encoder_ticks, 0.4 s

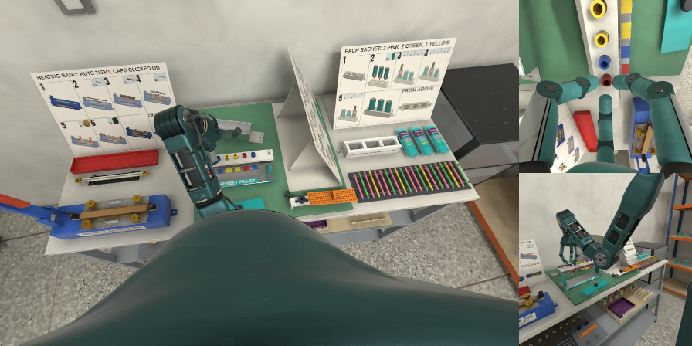R joints -20 23 111 -30 -104 -139, 501 102 157, 4 6 -100, -82 57 0, 21, tips 0 -19 152, 16 9 152, -16 9 152. Torso joints 697. Base. Head -7 62. Camera 94 -8 773, 47 -6 -88, -12 -99 0
1821,2307,3315,1702,869,464,21,0,-19,152,16,9,152,-16,9,152,697,0,0,2048,1969,2753

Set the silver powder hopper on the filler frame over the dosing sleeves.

1822,2314,3319,1703,859,461,24,0,-20,152,18,11,152,-18,10,152,697,0,0,2048,1969,2753
